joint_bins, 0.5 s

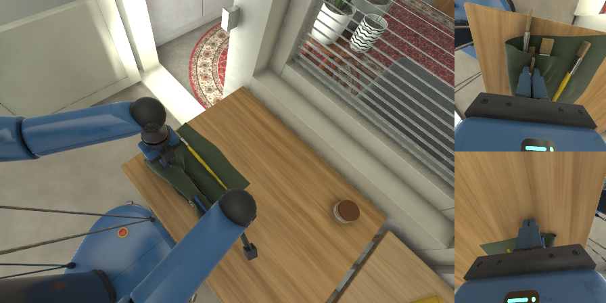R joints -8 -4 90 2 -85 -81, 400 -161 18, 0 3 -100, -100 0 0, 2. L joints -21 -5 93 3 -87 -69, 378 87 32, 0 -6 -100, 100 1 0, 8. Torso joints 785. Base. Camera 293 -200 679, 35 27 -90, 76 -65 9

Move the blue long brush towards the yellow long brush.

128 128 128 128 128 128 0 135 129 135 122 118 124 0 128 128 128 128
